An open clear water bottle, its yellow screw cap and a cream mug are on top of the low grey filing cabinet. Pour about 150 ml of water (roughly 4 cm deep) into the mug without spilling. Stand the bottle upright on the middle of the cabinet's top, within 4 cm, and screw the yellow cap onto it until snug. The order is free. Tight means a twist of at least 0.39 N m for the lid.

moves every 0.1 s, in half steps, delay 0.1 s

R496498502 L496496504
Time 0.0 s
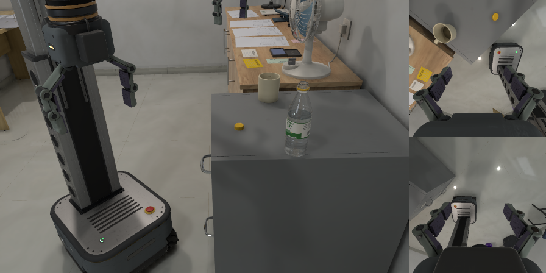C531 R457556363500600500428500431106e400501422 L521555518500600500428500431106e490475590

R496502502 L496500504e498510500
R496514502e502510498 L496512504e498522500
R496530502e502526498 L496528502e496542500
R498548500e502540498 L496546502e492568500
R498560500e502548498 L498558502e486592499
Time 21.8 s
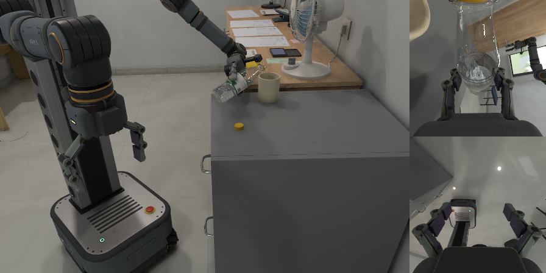C531 R457584363500600500428500431106e400528422 L526610519492520402463408484057e471542575

hold
hold
hold
hold
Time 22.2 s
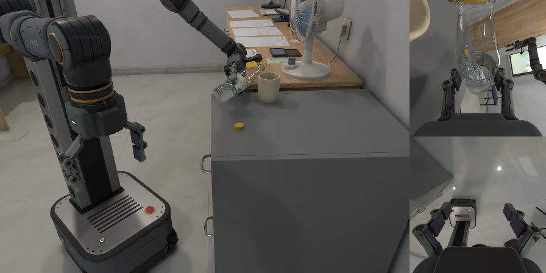C531 R457584363500600500428500431106e400528422 L526610519492520402463408484057e471542575

hold
hold
L496494500502500494500
L496490500505500488500
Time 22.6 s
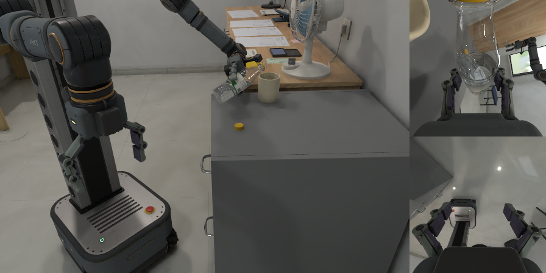C531 R457584363500600500428500431106e400528422 L526610519492520402463408484057e471542575

L494484500509500478500
L494480500512498471500
L492478498514500463500
L490478491514500461500
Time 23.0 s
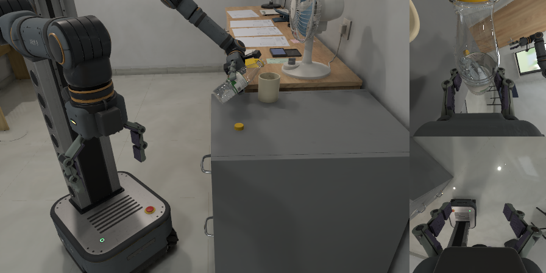C531 R457584363500600500428500431106e400528422 L526608519495526404453414479057e469539582

L483480473512504465500
R498498502500500498480 L475486451508506468500
R498504506498496494500 L462492422504510472500
R499510516495490486500 L454496399499512476500
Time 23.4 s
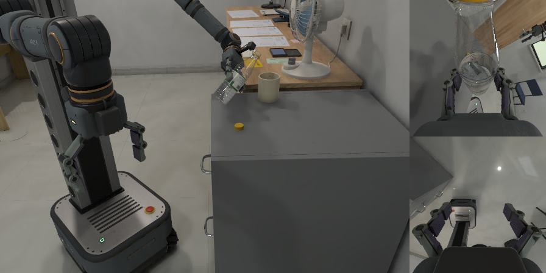C531 R457584363500600500428500431106e400528422 L524606515500534406435428474057e466533590

R498520530491480473500 L446498387497514478500
R500528544488472461500 L445498381497514478500
R501534556487464453500 L445500381497514478500
R501536560485462449500 L445500379497514480500
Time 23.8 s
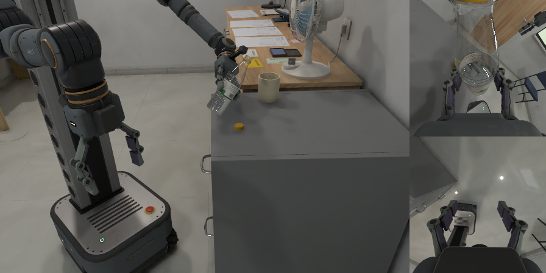C531 R457587367513599496435506424086e394539428 L516606496498533406424439480057e461539586

R503538562483460447500 L445500379497514480500
R503538562483460447500 L445500379497514480500
R502538564483460447500 L445500379497514480500
R502536564483460447500 L447502379497516480500
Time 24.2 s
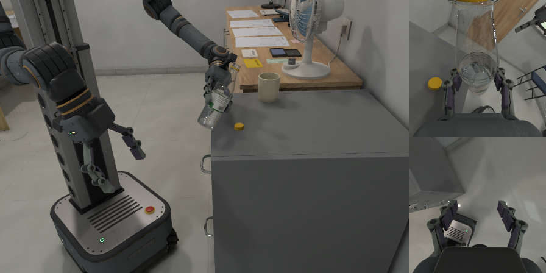C531 R458594378544590493458514410086e378553441 L506607475495532405415449487057e454550574

R500536564483460447500 L445502379497516480500
R502536564483460445500 L445502379497516478500
R500536564485460445500 L445502379499514478500
R500536564485460445500 L445502379499514480500
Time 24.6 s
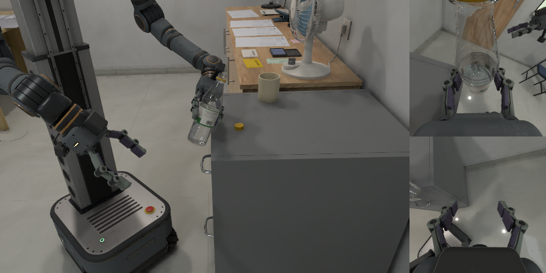C531 R459600389570572499486513402086e364558449 L497608454491531405408460496057e447557558

R499534562483460447500 L445502379497516480500
R499536562483460447500 L445502381497516480500
R499534562485462447500 L446502385497516480500
R499532558485466451500 L448500391499514482500
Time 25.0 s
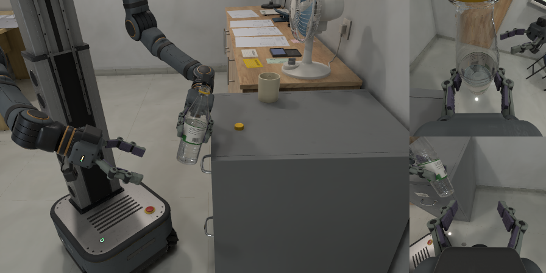C531 R459607400587547513513503401086e358559452 L488609433487530406404473505057e443560540

R497522546488474459500 L457500413499512486500
R498514534492480471500 L467498438499508490500
R499506520495488484500 L482498469
L491496487500502498500
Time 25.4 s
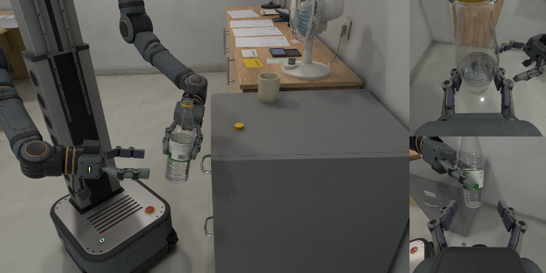C531 R459612408593525526529491405086e361558449 L481609416483531406402482512057e442558526

hold
hold
hold
hold
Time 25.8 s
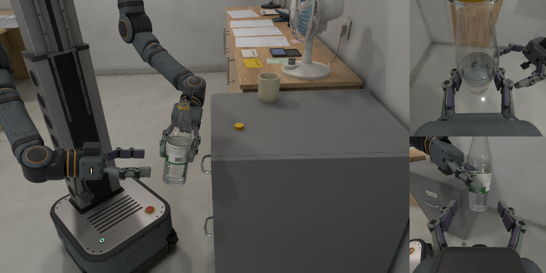C531 R459612410593523528531488406086e362558448 L480609415483531407402483513057e442558524

hold
L500498502
R498496504
L502498502
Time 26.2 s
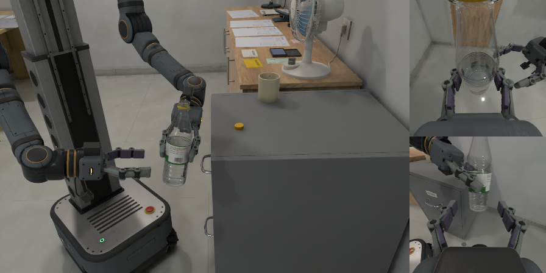C531 R459612409593523528531489406086e362558448 L480609414482531407402483513057e442558524

hold
hold
hold
R514502507
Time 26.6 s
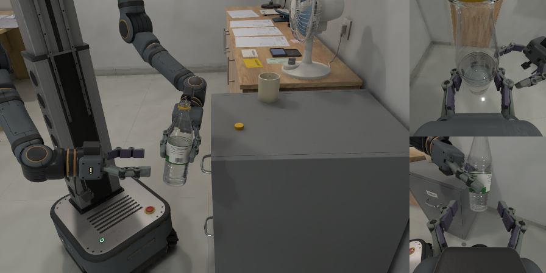C531 R459612410593523528531489406086e362558449 L480609415482531407402483513057e442558524

R529506512
R555512517
R569516520500500502496
R575516522
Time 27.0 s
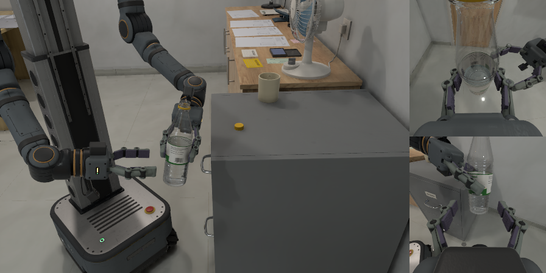C531 R464613411593523528531489406086e366557448 L480609415483531407402483513057e442558524

R569514522
R557512519
R545508517
R533506514
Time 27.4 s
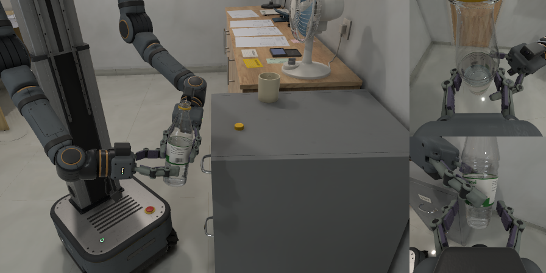C531 R476616414593523528531489406082e378554445 L480609415483531407402483513057e442558524

R524504509
hold
hold
R500498502
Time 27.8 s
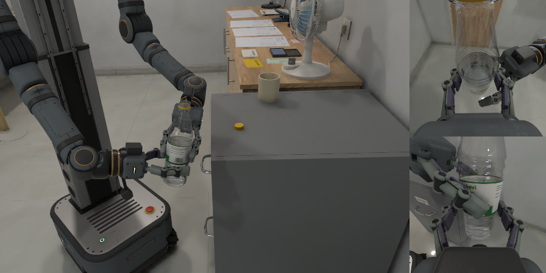C531 R481618416593523528531489406082e383552443 L480609415483531407402483513057e442558524

hold
R500498502500500500460
R500496502500500500460
R500496502500500500460
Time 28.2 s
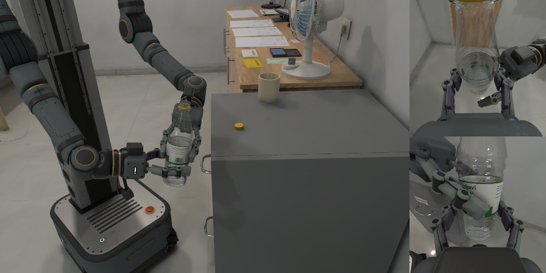C531 R482618416593523528531489406082e384552443 L480609415482531407402483513057e442558524

hold
hold
hold
R498498502500500500460
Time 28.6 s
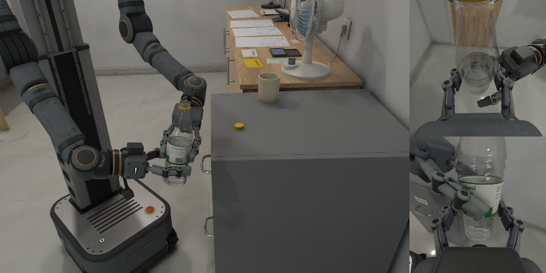C531 R482618416593523528531489406082e384552443 L480609415482531407402483513057e442558524

R498498502500500500460
R498496504500500498460
R498496504500500498490
R498496504500500500490
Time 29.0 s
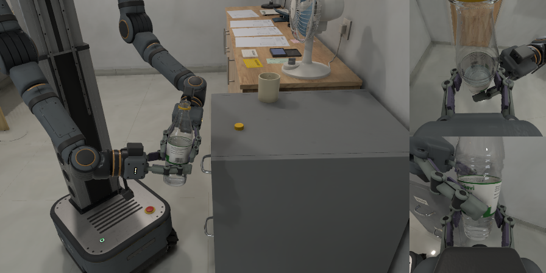C531 R482618416593523528531489406060e384551443 L480610415482532407402483513057e442558525

R498496504500500500490
R498498504500500500490
R498498504500500500490
hold
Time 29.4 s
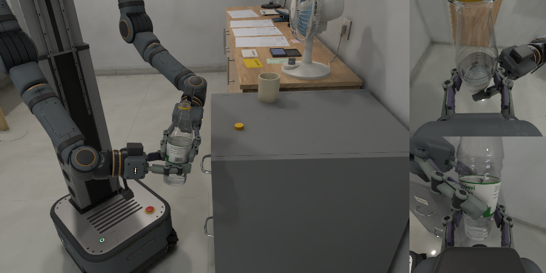C531 R482618416593523529532489406056e384551443 L480609415482532407402483513056e442558525

L498496498498498500490
hold
hold
hold
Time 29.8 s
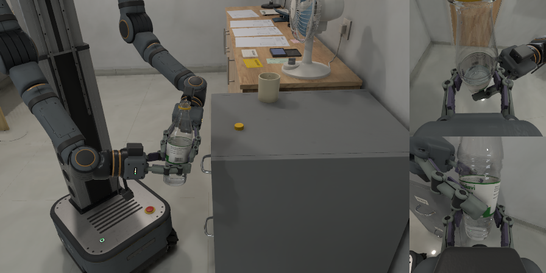C531 R482618416593523529532489406056e384551442 L480610415482531407402483513056e442558525

R500496504
hold
hold
L498498500500498498540
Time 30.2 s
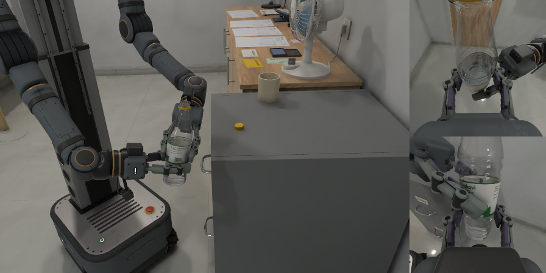C531 R482618416593523529532489406055e384551442 L480609415482531407402483513055e442558525

hold
hold
R500498504498502500500
L500498500498500500500
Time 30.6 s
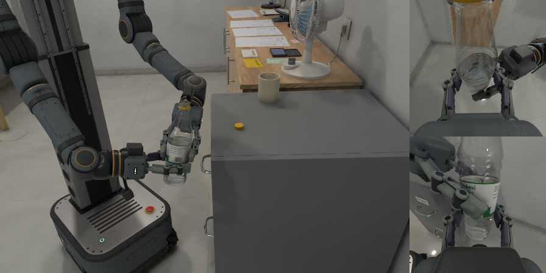C531 R482618416593523529532489406055e384551443 L480609415482532407402483513060e442558525

R498496502500500498490
hold
R498496500500500500500 L498498502
L498496504
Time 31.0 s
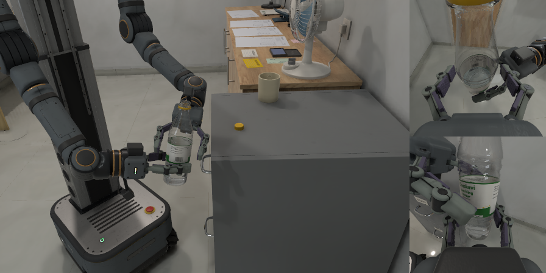C531 R482618416593523528531489406055e384551443 L480609415482531407402483513095e442558524

L499494514
L502488530
L509482555
L514474575502498502461
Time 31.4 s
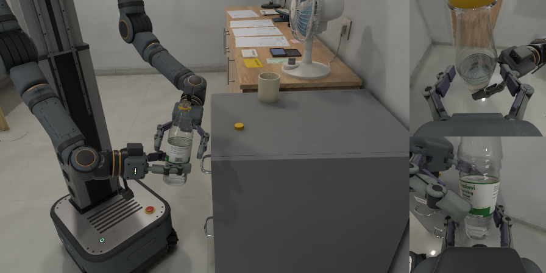C531 R482618416593523528531489406054e384551443 L480609416483531407402483513095e441558526

L519472587506492504500
L525474588509484511500
L534484578517472517500
L542492568525462523500
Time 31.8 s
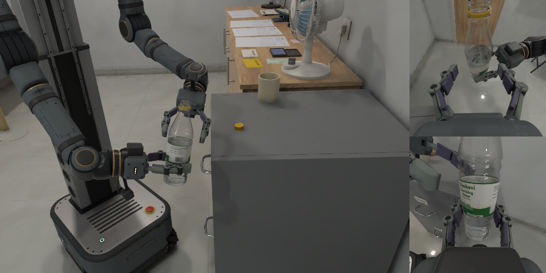C531 R482618416593523528531489406054e384551443 L484605430486534407402481508080e438560539

L549498563530452530500
L551500561534446532500
R500498500498498502500 L551500561536444532500
R500500500496498504500 L551500559536444532500
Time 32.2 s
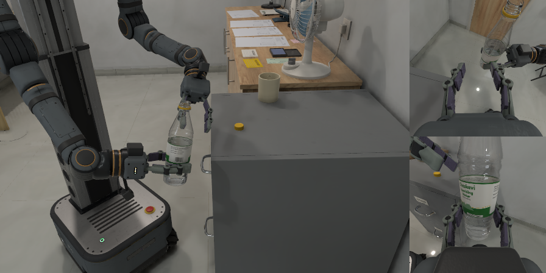C531 R482618416593523528531489406054e384551443 L492604442502549413408466479056e436559549

R500504500493494510500 L551500559536444532500
R498508500493492514500 L551502561536444534500
R498510498491490518500 L551502561538444534500
R500512496489490517500 L553502561538444532500
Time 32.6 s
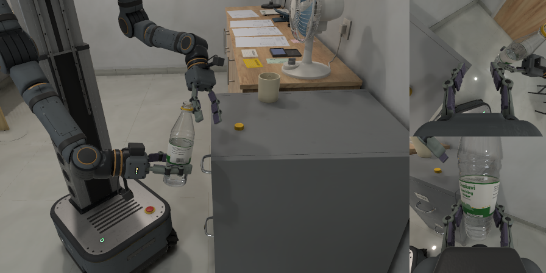C531 R482619416591528530535488407054e385551442 L500604452516568429429458444056e436559552

R500512496489488517500 L551502563538444532500
R500512498489488519500 L551500563538444532500
R498512498489488519500 L549500563538444532500
R498512498489490519500 L549500563538444532500
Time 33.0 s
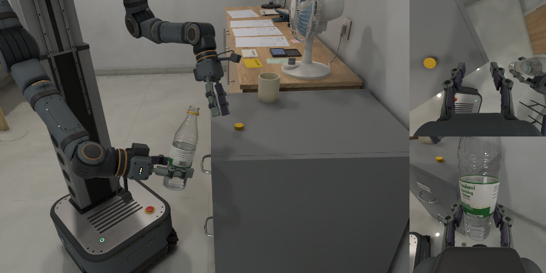C531 R482622415585540534542486410054e387549440 L509605462520585452460462416056e443559550

R498512498491490518500 L547500563538444532500
R498510498491490518500 L547500563538444532500
R500506498493492514500 L545502561538446532500
R498504498493494510500 L541506556536450530500
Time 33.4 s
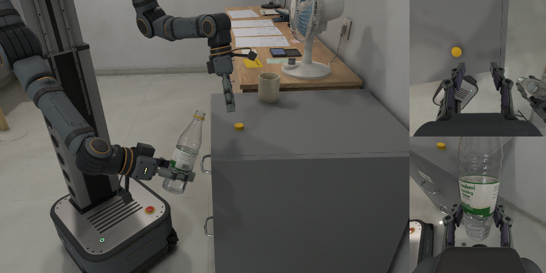C531 R482624415578551537549486414054e390547439 L518606473514597478496478402056e454558545

L532516544529460524500
L520528531519472517500
L509534519
L502530508504494504500
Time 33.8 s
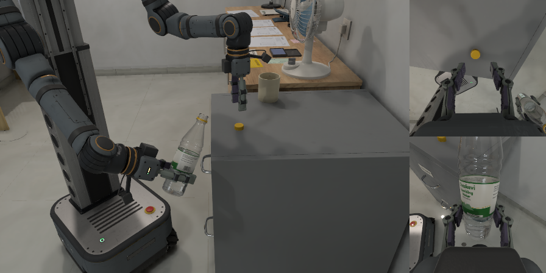C531 R483626414574555537552486416054e391546438 L524609481501600498524498403056e465554539

L500518504502498500500
L498506500
hold
hold
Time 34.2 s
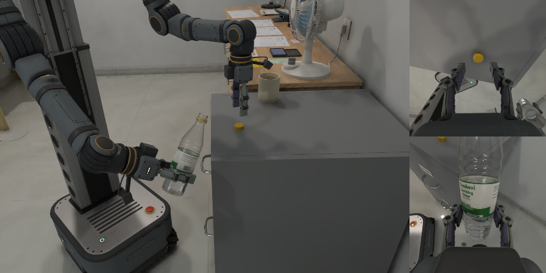C531 R482625414575555537552486416054e391546438 L525613482499600500526500404056e465554538

hold
hold
hold
R496494502
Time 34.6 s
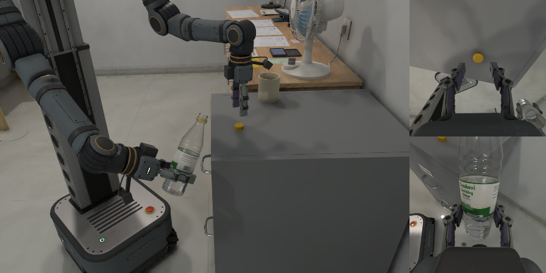C531 R482625414575555537552486416054e391546438 L525613482500600500526500404056e465554538

hold
hold
hold
L496510500500500500496
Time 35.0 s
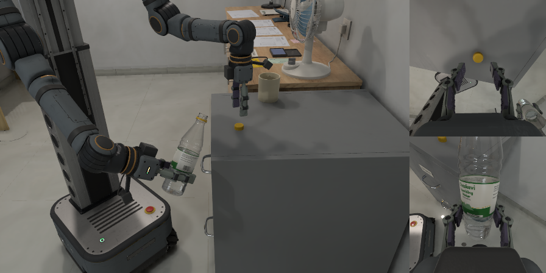C531 R482625414574555537552486416054e390547439 L525613482500600500526500404056e465554538

R496496502 L496526500
L496546498
L498556498
L498556498
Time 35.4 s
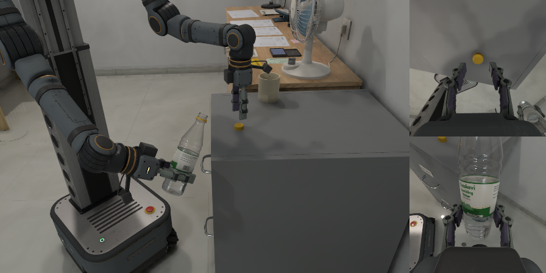C531 R482625415575555537552486416054e390547439 L524617482499600500526500404052e465554537

L496546500
L496530500
L496518500
L498508502
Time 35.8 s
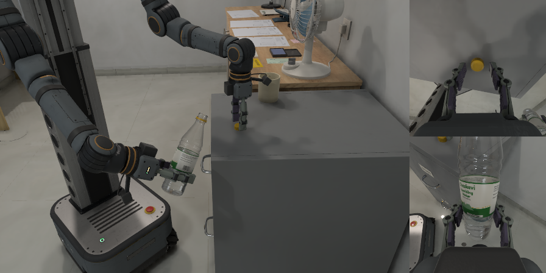C531 R482625415575555537552486416054e390547439 L524626481499600500526500404052e464554534

hold
hold
hold
L498498500500500498460
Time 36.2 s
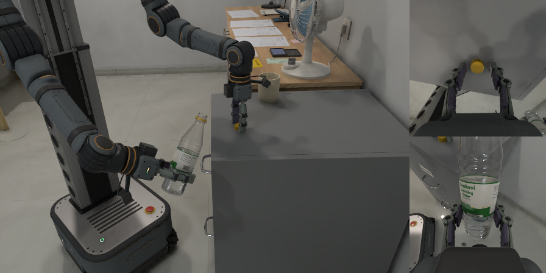C531 R482625415575555537552486416054e390547439 L524628481499600500526500404052e464554534

L498498500500500500460
L498498500500500500460
L498498502500500500460
L498498502500500500465
